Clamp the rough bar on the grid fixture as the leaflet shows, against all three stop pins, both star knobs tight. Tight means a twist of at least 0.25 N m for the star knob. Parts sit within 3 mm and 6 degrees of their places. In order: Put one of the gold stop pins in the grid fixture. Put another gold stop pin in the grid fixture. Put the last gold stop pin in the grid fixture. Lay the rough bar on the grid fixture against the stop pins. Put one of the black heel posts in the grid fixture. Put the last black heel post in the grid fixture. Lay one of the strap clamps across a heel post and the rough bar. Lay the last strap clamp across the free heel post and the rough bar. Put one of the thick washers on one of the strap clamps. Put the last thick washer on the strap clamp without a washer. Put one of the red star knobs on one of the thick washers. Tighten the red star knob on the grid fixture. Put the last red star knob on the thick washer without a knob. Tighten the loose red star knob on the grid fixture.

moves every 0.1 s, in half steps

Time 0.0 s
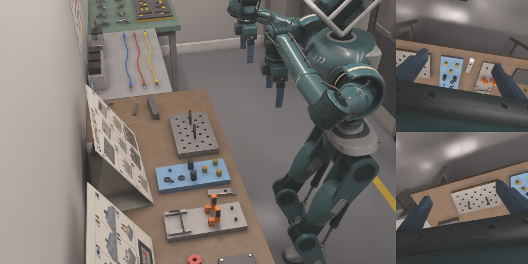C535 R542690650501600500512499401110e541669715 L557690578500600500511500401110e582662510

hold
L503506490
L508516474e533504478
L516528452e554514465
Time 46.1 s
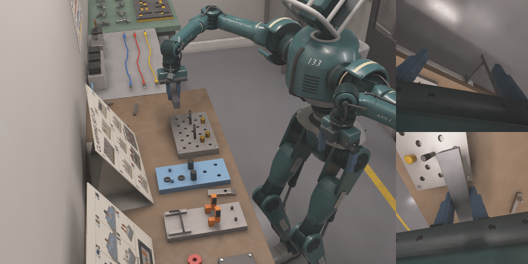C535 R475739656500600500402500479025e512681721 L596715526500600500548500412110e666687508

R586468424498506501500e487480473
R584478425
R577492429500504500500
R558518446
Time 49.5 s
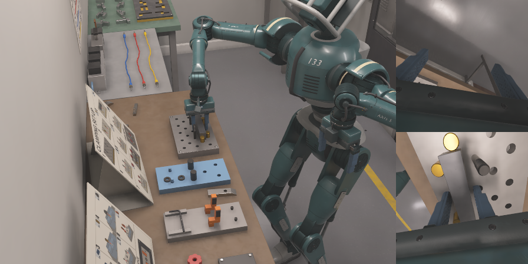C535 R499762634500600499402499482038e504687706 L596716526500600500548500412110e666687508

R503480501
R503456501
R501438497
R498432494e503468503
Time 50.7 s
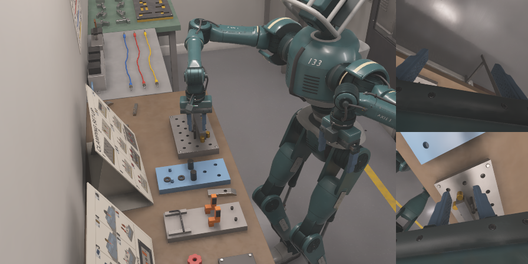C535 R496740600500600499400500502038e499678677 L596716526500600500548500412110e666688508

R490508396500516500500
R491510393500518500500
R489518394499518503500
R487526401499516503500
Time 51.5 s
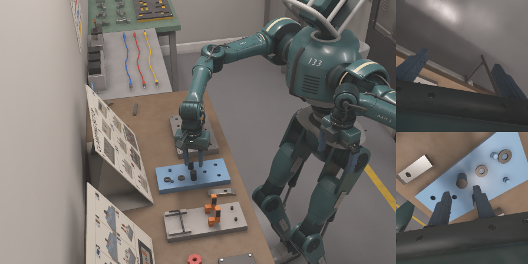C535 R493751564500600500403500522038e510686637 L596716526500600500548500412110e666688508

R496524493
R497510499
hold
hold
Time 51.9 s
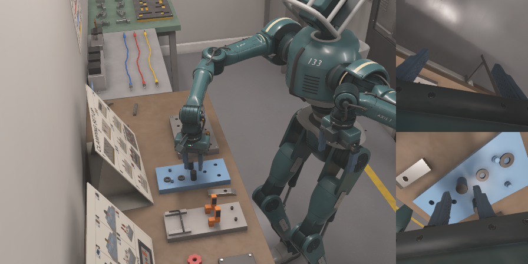C535 R492753563499600499402499522038e511688635 L596716526500600500548500412110e666688508

R497518499
R499536496
R501546496
R501540497
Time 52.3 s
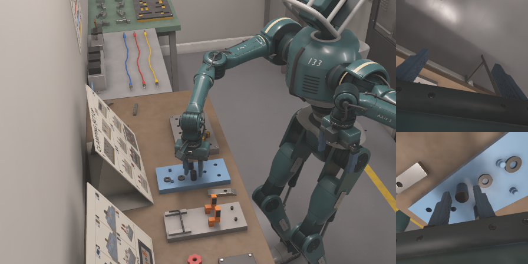C535 R492761563499600499403499522038e512692634 L596716526500600500548500412110e666688508

R499524498
R500508500
hold
R500498500500502500472
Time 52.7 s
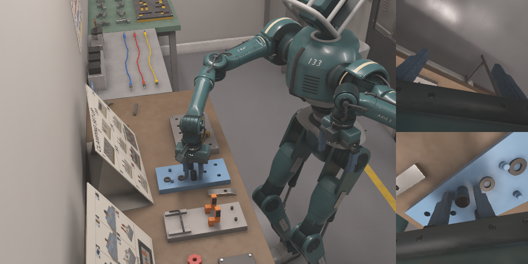C535 R492763563499600499403499522038e512693634 L596716526500600500548500412110e666688508

hold
R500500500
hold
hold
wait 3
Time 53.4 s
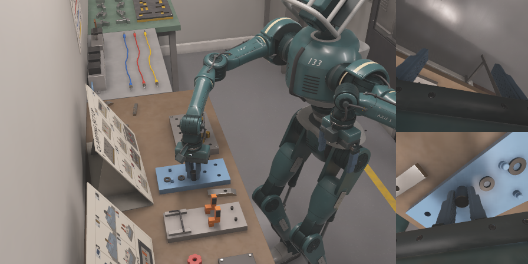C535 R492762562499600499403499523021e512693634 L596716526500600500548500412110e666688508

R498476501
R497452503
R494432508
R492428520500504500500
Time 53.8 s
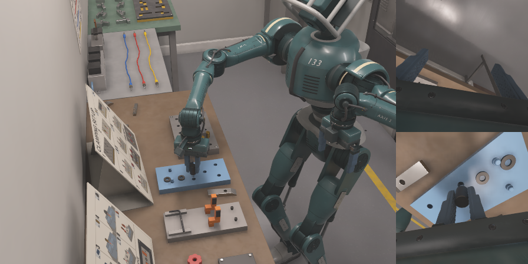C535 R491754563499600499403499523021e511689635 L596716526500600500548500412110e666688508

R489434548500512500500
R486450577499518498500
R480470598499524498500
R475484608502526499500
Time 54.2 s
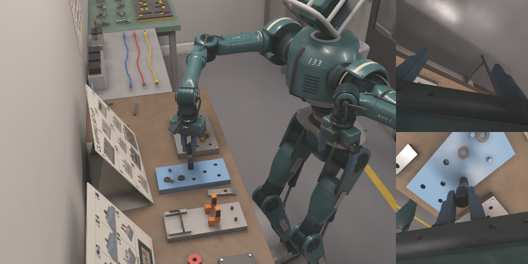C535 R488743577499600499406499535021e503681652 L596716526500600500548500412110e666688508

R475496612502528499500e473480606
R475502614502528499500
R475512614500526500500
R474522608500526500500
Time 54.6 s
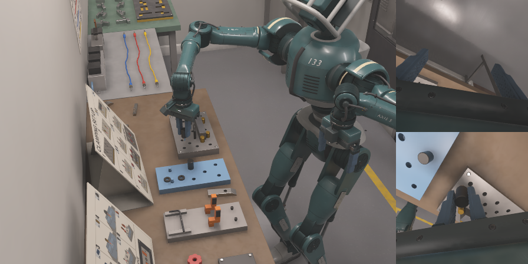C535 R483743601498600499415499552021e499678675 L596716526500600500548500412110e666688508

R479536594501524497500
R486546577501518497500
R492550545500510500500
R496544518
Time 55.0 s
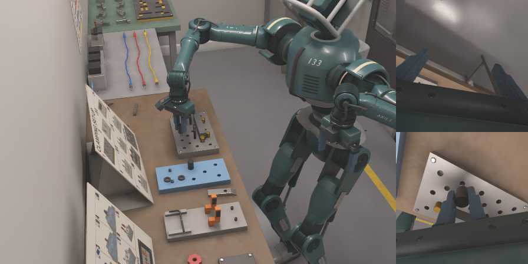C535 R480752617499600499423500564021e499682689 L596716526500600500548500412110e666688508

R499526503
R498508501
hold
hold
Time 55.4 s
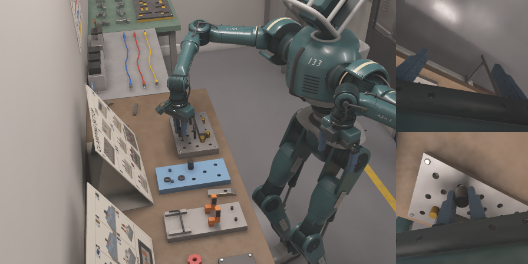C535 R480756618499600499423500564021e499684689 L596716526500600500548500412110e666688508

R506500498
R508502497
R506504498
R503510497
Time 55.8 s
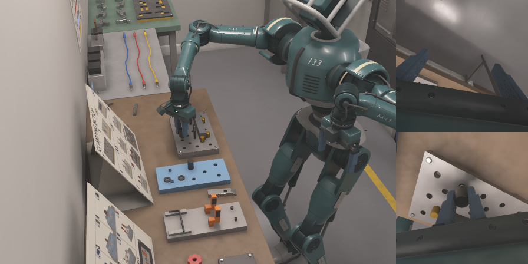C535 R481756617499600499423500564021e499684689 L596716526500600500548500412110e666688508

R503518497
R502522499
R504520499
R504512499
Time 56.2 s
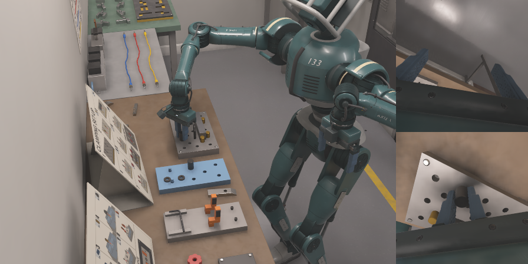C535 R481760617498600499423499564021e499686688 L596716526500600500548500412110e666688508

hold
hold
hold
R504502499501500497515
R503502497501500497510
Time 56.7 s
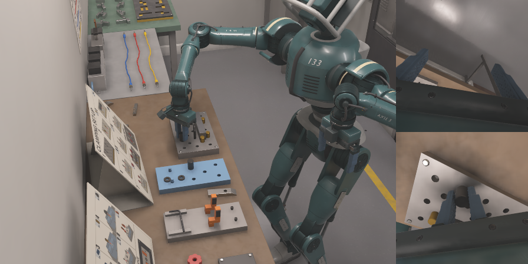C535 R481761617499600500423499564026e499686688 L596716526500600500548500412110e666688508

R499500498500500500500
hold
hold
hold
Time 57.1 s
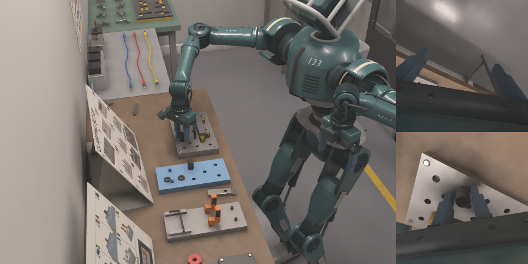C535 R481761617499600500423499564031e499686688 L596716526500600500548500412110e666688508

R503480501
R503458501
R502440499
R503436490500502500507e502464495
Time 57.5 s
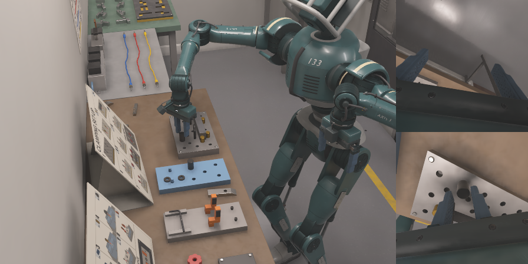C535 R481753617499600500423499564031e499683689 L596716526500600500548500412110e666688508

R506446468500510500500e500470477
R513458445500518500500e498480450
R520474421501526497500e498488427
R522488404500530500500
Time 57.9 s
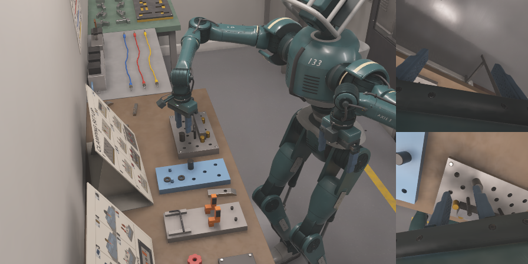C535 R483744606499600500431500573038e499678680 L596716526500600500548500412110e666688508

R521502396500532500500
R518512397500532500500
R518522403500530500500
R520532417498526501500
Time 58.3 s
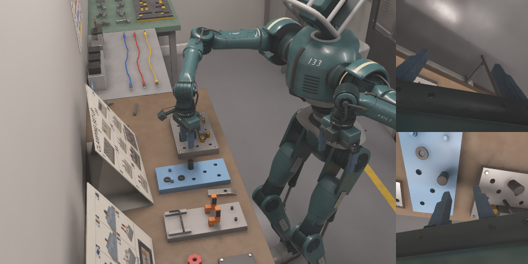C535 R487746584500600501450499586038e501680658 L596716526500600500548500412110e666688508

R512540447498516501500
R500540477
R496526493
hold
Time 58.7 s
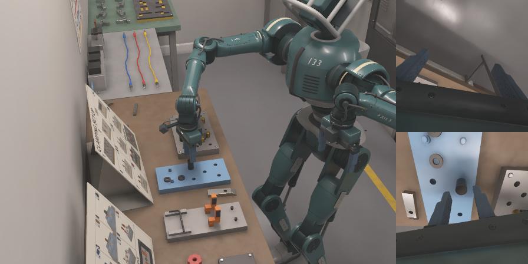C535 R488753576500600500456500590038e503685650 L596716526500600500548500412110e666688508

R500500500
hold
R500502500500502500500
R500518500
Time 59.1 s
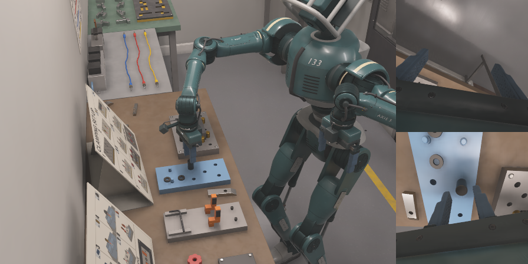C535 R488753576499600500456500590038e503685650 L596716526500600500548500412110e666688508

R502536499
R502544499
R499538498
R500524500
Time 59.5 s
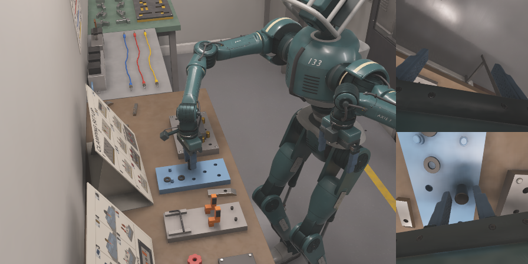C535 R488761576500600500457500590038e504689649 L596716526500600500548500412110e666688508

hold
hold
R500500500500500500472
hold
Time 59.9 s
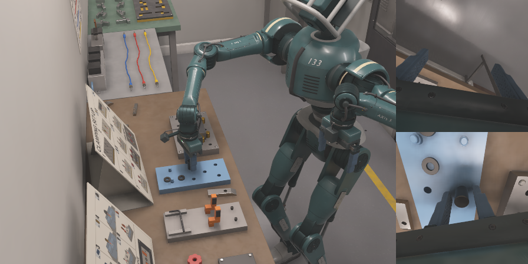C535 R488762576499600500457500590033e504690649 L596716526500600500548500412110e666688508

hold
hold
hold
hold
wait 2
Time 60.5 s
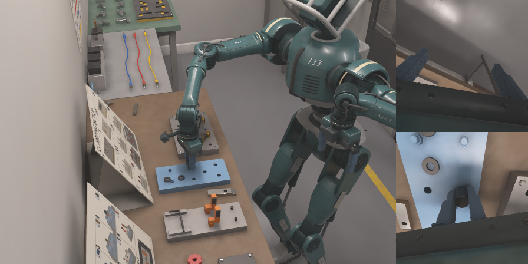C535 R488762576499600500457500590021e504690649 L596716526500600500548500412110e666688508

R500476500
R502454499
R500442506500502500500
R498444520500506500500
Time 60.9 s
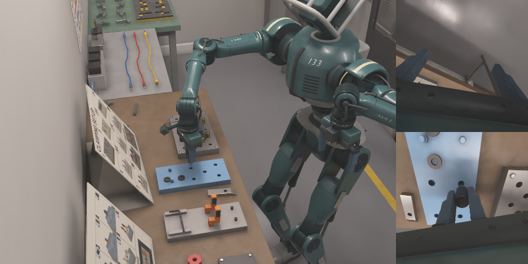C535 R488753577499600500458500591021e503686650 L596716526500600500548500412110e666688508

R489450548500518500500
R484460577500528500500
R480472596500532500500
R479480604500534500500e487474599
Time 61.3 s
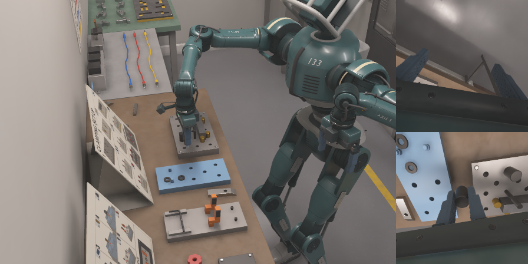C535 R485746594499600500477500597021e500680666 L596716526500600500548500412110e666688508

R477484607502536499500
R479486606502538499500
R480492608502538499500
R478498609500536500500
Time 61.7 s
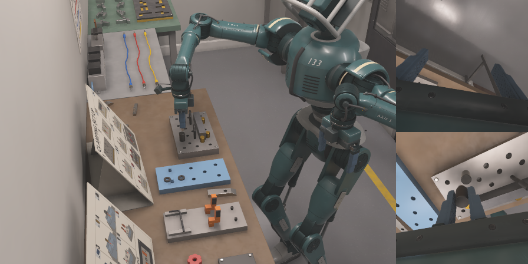C535 R480743617499600500504500600021e500676687 L596716526500600500548500412110e666688508

R480504608499536498500
R480510604501536497500
R482526589502530499500
R485544568500522500500
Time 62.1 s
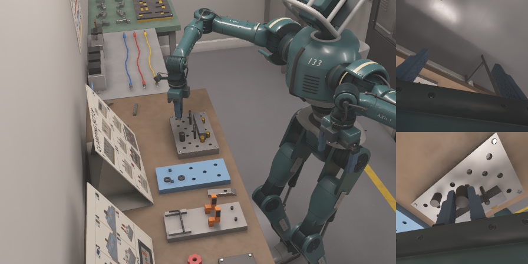C535 R476747637499600500527500596021e504679706 L596716526500600500548500412110e666688508

R493552541500514500500e509514527
R498546520
R500526506
hold
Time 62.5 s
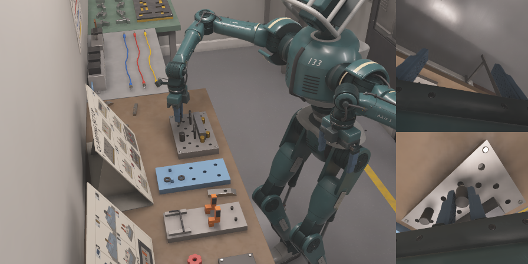C535 R475755641499600500532500595021e506682710 L596716526500600500548500412110e666688508

hold
hold
R497500497
R492504496
R493508498
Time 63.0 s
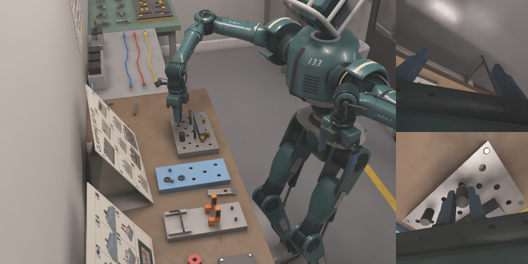C535 R475756641499600501532500595021e505682709 L596716526500600500548500412110e666688508

R496512501
R499518503
R500524500
R500520500
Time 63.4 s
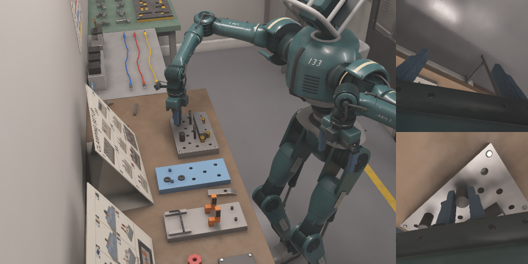C535 R474760641499600500531500595021e505683709 L596716526500600500548500412110e666688508

R500510500
R500502500
hold
hold
R500502500500500500515
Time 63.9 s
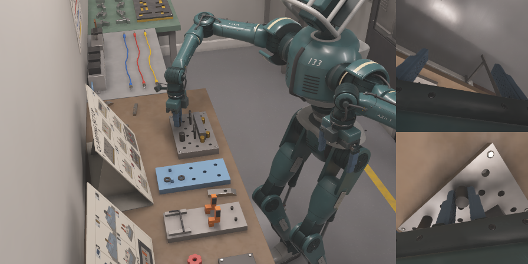C535 R474761641499600501532500595021e505684708 L596716526500600500548500412110e666688508

R500502500500500500510
hold
hold
hold
hold
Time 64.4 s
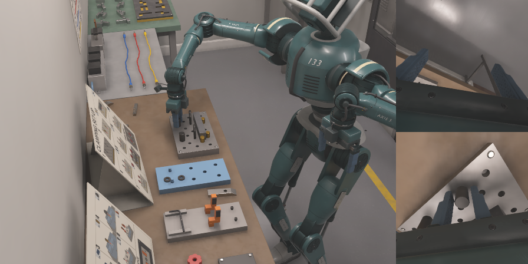C535 R474761641499600501532500595031e505684708 L596716526500600500548500412110e666688508

R498476501
R498454501500500500511
R500436500
R502432499
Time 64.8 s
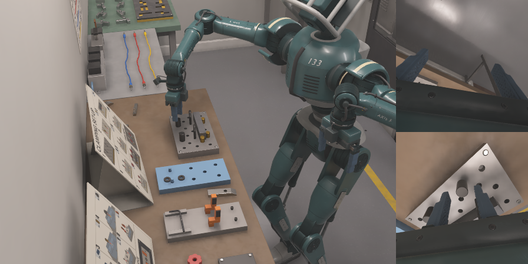C535 R474751641499600500531500595042e505681710 L596716526500600500548500412110e666688508

R500438500
R498454501
R498474501
hold
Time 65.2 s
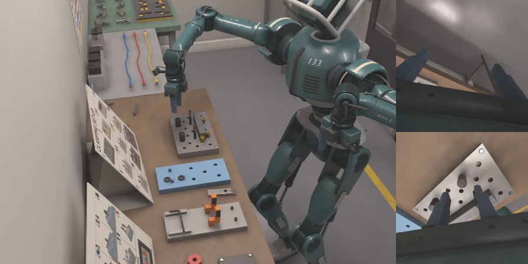C535 R474743641499600501531500595042e506678711 L596716526500600500548500412110e666688508

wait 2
B501499500
B503494500
B507487500
B511480500
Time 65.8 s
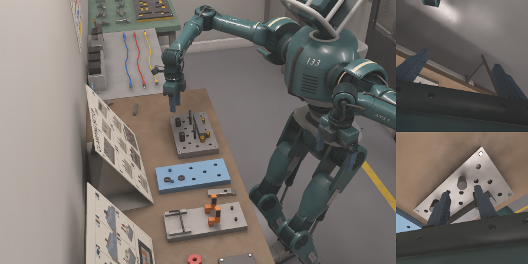C535 R472742643499600501531500595042e504678712 L594716527499600500548500412110e663688509

B514475500
B517471500
B519468501
B520465501
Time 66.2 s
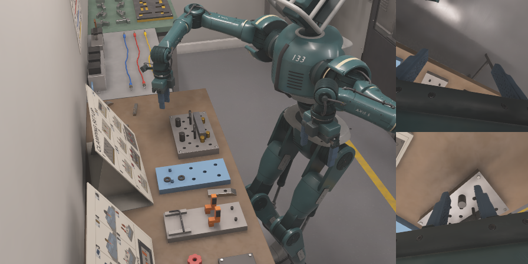C535 R460743650499600501531500595042e492678719 L583716534500600500548500412110e652688517

B520464501
B519465500
B518468500
B516472500
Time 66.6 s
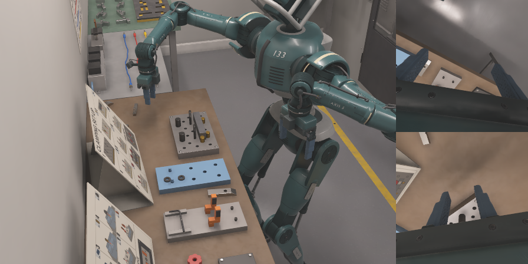C535 R445743659500600501531500595042e478678728 L568715544500600500548500412110e638688526

B514476501
B511481501
B507488500
B503495500
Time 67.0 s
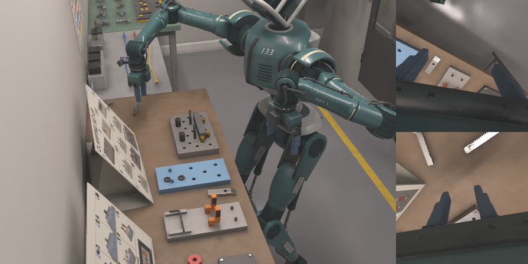C535 R437743664500600500531500595042e469678733 L560715549500600499548500412110e629687531

hold
hold
hold
hold
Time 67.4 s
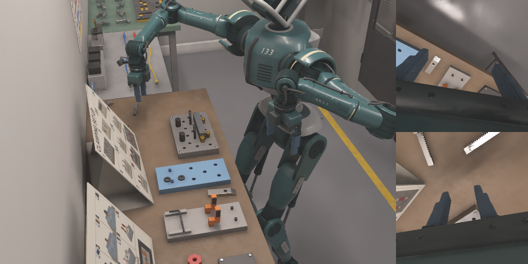C535 R437743664499600501531500595042e469678733 L560716548500600500548500412110e629688531

R488498508500516500500
R473494520500534500500
R454492533500556500500
R438492542500576500500
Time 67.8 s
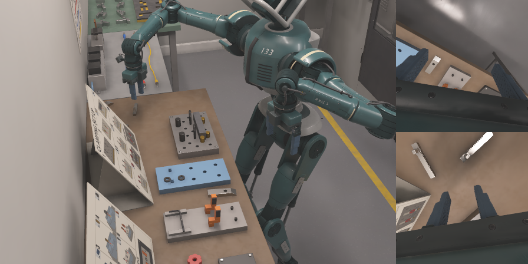C535 R431742668500600501552500585042e470678734 L560716548500600500548500412110e629688531

R428490550500588500500
R423488554500592500500
R423492554500594500500e497494491
R424500551500596500500
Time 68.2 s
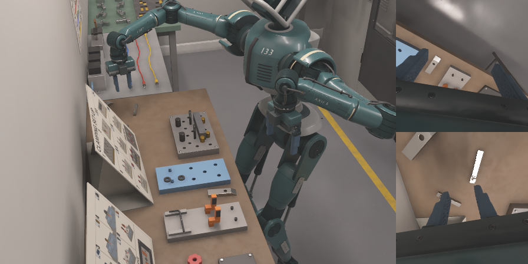C535 R415740680501600500594499534042e469678734 L560716549500600500548500412110e629688531

R421508548503596501500
R421522546502594499500
R424542545500590500500
R434562542501582502500
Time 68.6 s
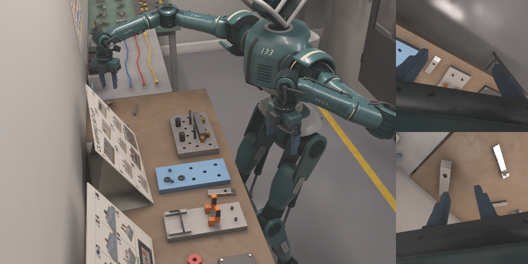C535 R399744692502600500594498466042e466681726 L560716548500600500548500412110e629688531

R454578533501560502500
R473584520501538502500
R488572508501518502500
R496552499500506500500
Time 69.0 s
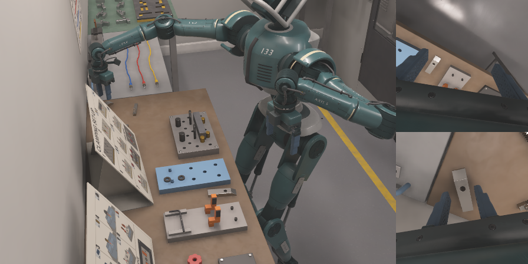C535 R392760697501600500578499437042e463690719 L560716548500600500548500412110e629688531

R499526498
hold
hold
R498512501
